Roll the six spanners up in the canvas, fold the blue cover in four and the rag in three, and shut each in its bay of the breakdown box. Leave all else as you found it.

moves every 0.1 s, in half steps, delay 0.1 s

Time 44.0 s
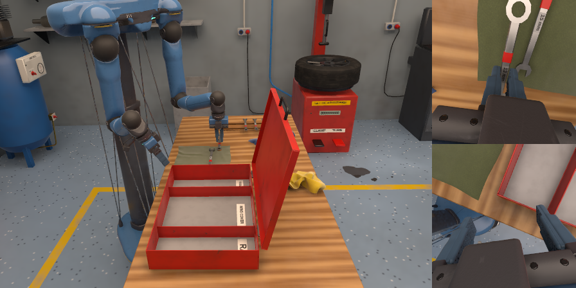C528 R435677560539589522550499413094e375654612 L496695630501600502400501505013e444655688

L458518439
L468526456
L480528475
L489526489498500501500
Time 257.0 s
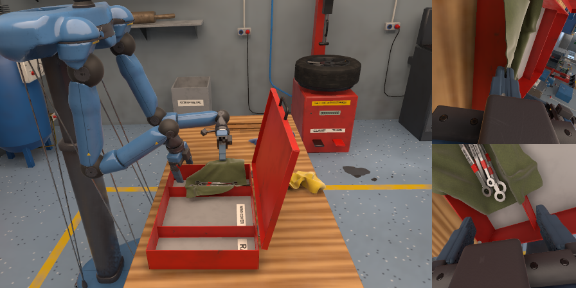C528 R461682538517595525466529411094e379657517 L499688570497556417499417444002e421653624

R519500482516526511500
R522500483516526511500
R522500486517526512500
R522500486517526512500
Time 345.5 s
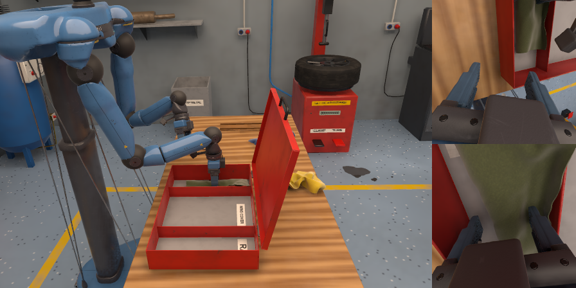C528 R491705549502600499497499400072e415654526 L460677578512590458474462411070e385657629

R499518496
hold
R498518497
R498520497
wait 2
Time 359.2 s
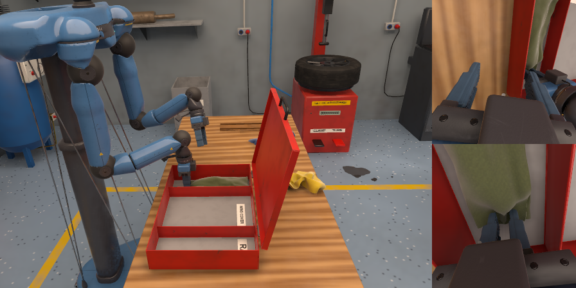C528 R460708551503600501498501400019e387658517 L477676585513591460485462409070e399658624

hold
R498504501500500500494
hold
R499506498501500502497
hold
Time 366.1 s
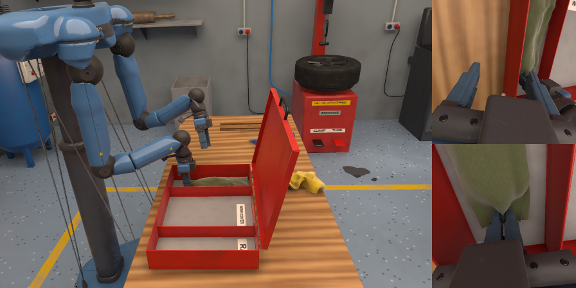C528 R460708551504600500498500400008e387658516 L485677577514593467487468406062e408656621

R493496498502500499495 L562512439517492499500
R492496499 L559514439516494498500
R492496499499500498500 L555516444516494498500
R492498499499500498500 L553518448516494498500
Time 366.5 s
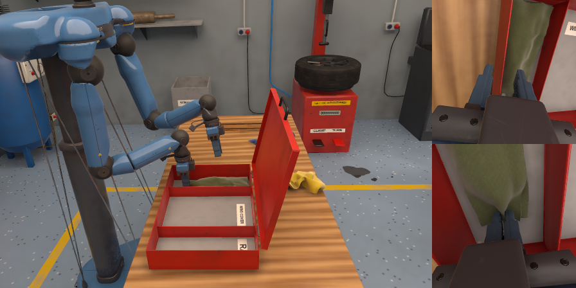C528 R459707550504600501498501400005e385658516 L497680566516596479491480402034e419653613

R487500500 L555526447516494501500
R483500501 L555534447514494502500
R483500501500500497500 L548534455513496500500
R484500499 L540532466510496500500
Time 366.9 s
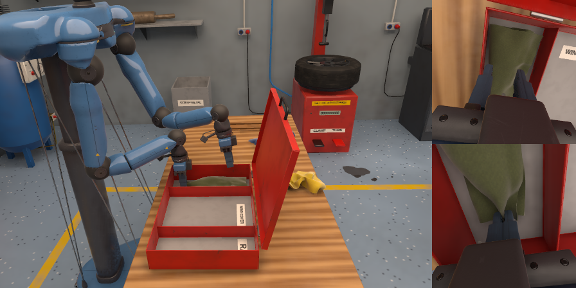C528 R456707550506600500498500400004e382657514 L510687553515599493496493400034e434644600

R486500501 L524528479507498499500
R488498501 L513526490506500498500
L509524498503500498500
L507520499502500499500
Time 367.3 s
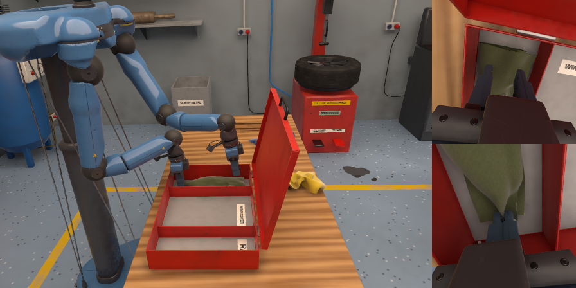C528 R453706550507600500498501400004e380657513 L514693550516599498497498400034e438640596

L504518499502500499500
L503514498
L500510497
L500506497
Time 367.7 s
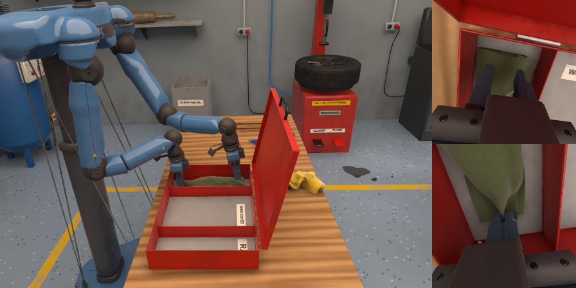C528 R453706550506600500498501400004e380657513 L515696549516599498497499400034e439640595

L500502500501500502500
L500500500
hold
hold
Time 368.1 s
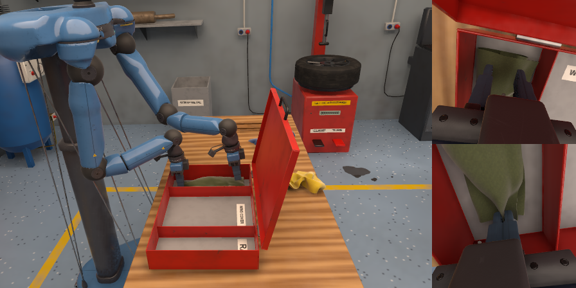C528 R453706550506600500498501400004e380657513 L515697549516599499497499400034e439639595

L511510501499500498512
L522524503
L522532503
L520532502
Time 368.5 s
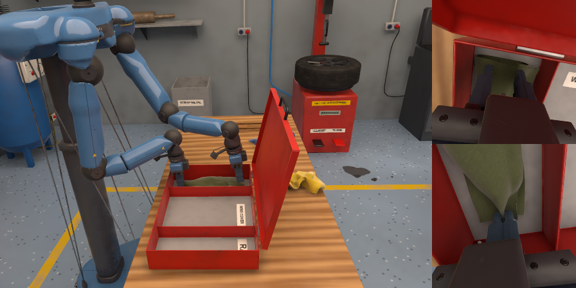C528 R453706550506600500498501400004e380657513 L519702550516599499497499400042e442637594

L512528503
L504524502
L501516502
L500508500
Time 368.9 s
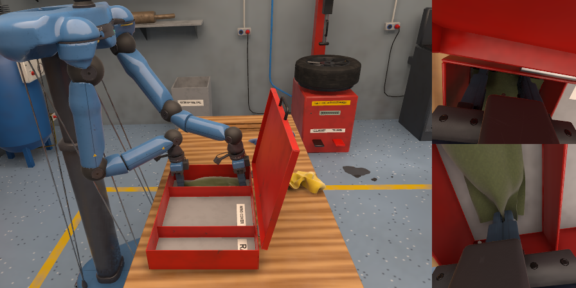C528 R453706550506600500498501400004e380657513 L521707550516599498497499400046e445635593

L500506500
hold
hold
hold
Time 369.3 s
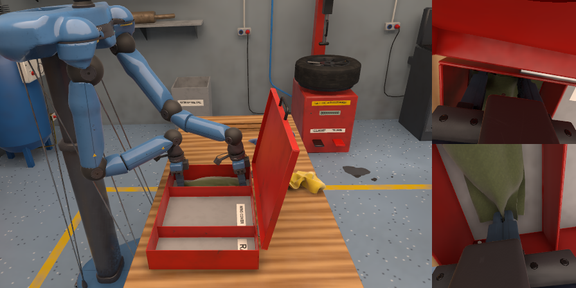C528 R453706550506600500498501400004e380657513 L521707550516599498497499400046e445634593

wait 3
L498506501
L498508501
hold
hold
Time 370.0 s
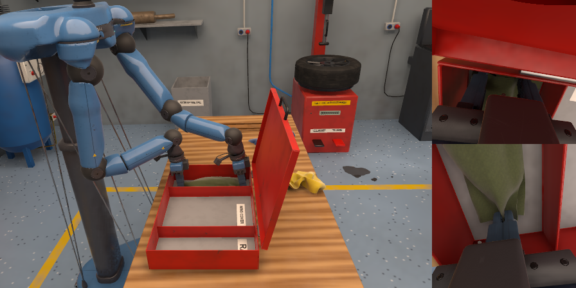C528 R453706550506600500498501400004e380657513 L521708550516599498497498400046e445634593

hold
hold
hold
hold
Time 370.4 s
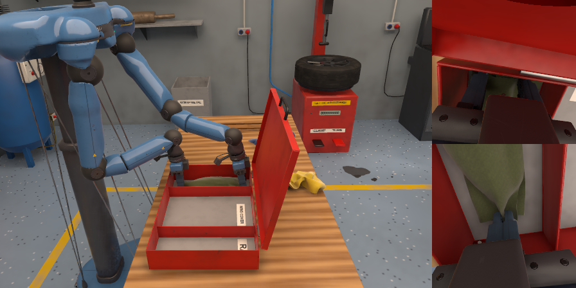C528 R453706550506600500498501400004e380657513 L521708550516599498497498400046e445634593

L498506504503500500492
hold
L498506501
L498506501
hold
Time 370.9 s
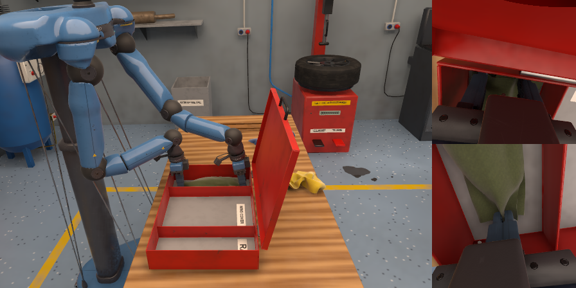C528 R453706550506600500498501400004e380657513 L521708550516599499497499400043e445634593

hold
L498506504501500502492
hold
hold
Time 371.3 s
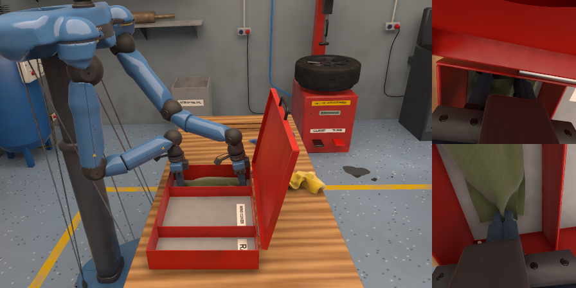C528 R453706550506600500498501400004e380657513 L521707549516599498497499400034e445634593

hold
L498508504500500500490
hold
hold
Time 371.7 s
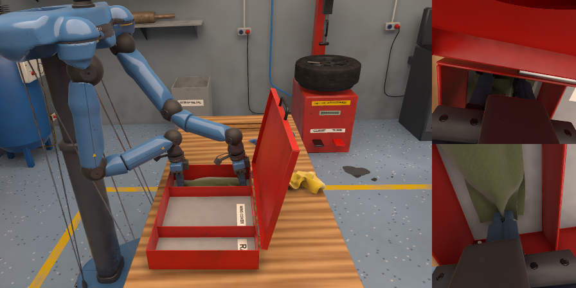C528 R453706550506600500498501400004e380657513 L521707549516599498498498400032e445634593

hold
L497508502503500500490
L495508504503500500490
L495508504503502500490
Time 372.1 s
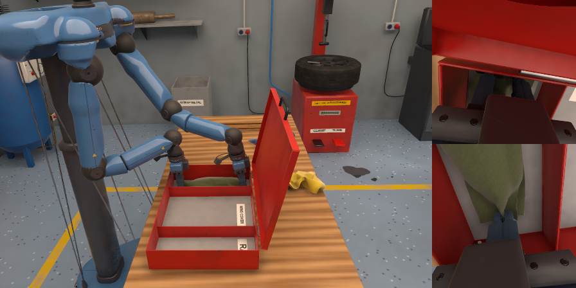C528 R453706550506600500498501400004e380657513 L521707550516599498498499400030e445634593

hold
L495508504501500502500
hold
hold
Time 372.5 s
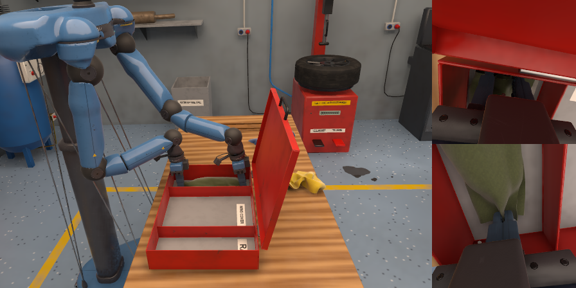C528 R453706550506600500498501400004e380657513 L521707550517599499498499400029e445634593

hold
L495510504
hold
hold
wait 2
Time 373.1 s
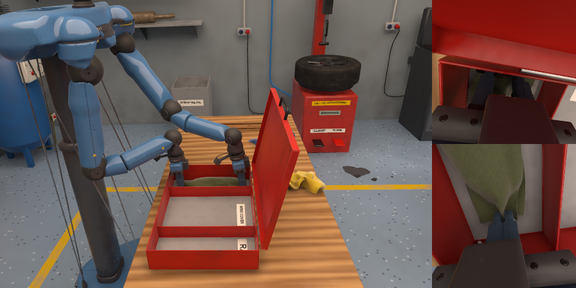C528 R453706550506600500498501400004e380657513 L521707550516599498498499400029e445635593

hold
hold
L497504502500502500514
L500496503500502500511
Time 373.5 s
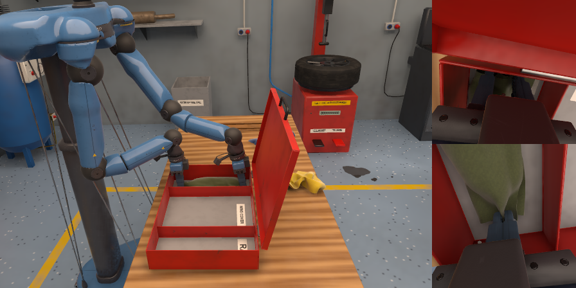C528 R453706550506600500498501400004e380657513 L521707550516599498498499400029e445635593

L501486504
L502476503
L500470500
L500468500
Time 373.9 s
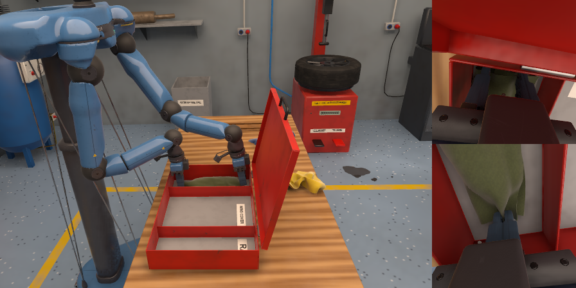C528 R453706550506600500498501400004e380657513 L521703550516599498497499400040e444636594

L500472497
L500480497
L499490498
hold
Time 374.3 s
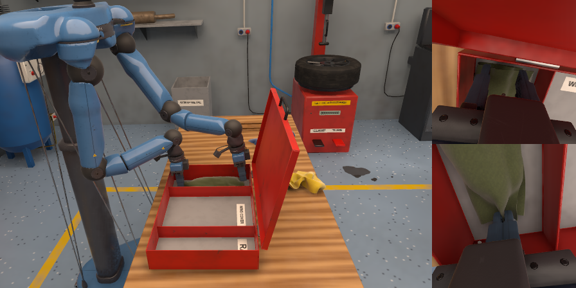C528 R453706550506600500498501400004e380657513 L521698550516599498497499400040e444636594

hold
R502502503
R506502505500500503500
R506502505
R508502504501500502520
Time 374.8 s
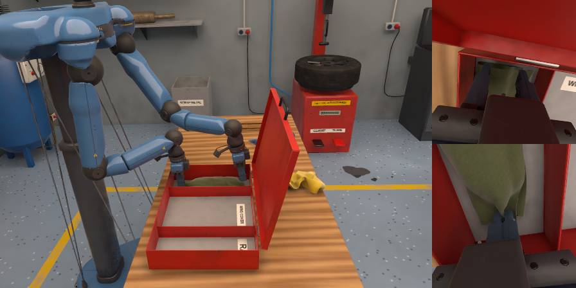C528 R454707551505600500498500400004e381657513 L521698550516599498497499400040e444636594

hold
hold
hold
R500498500
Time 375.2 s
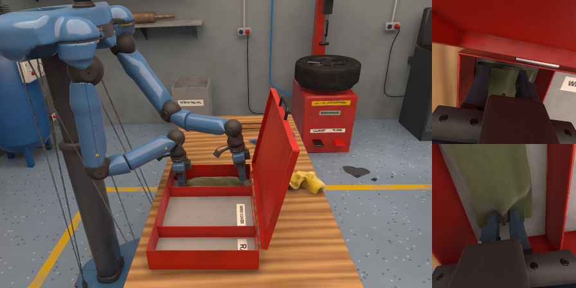C528 R455707551505600501498501400025e382657514 L521698550516599498497499400040e444636594

R502488499
R504480495499500498500
R510476487
R515474481500500497500
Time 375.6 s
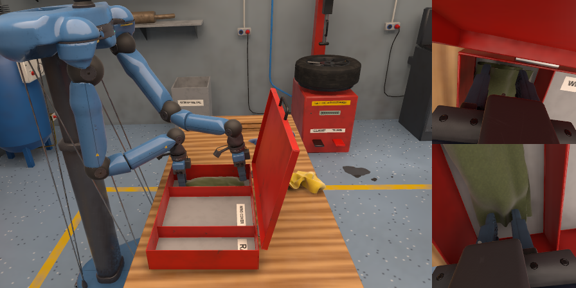C528 R455705551505600500498501400024e383657514 L521698550516599498497499400040e444636594

R517478479500500497500
R517482479500500497500
R516488482
R513492487499500498500
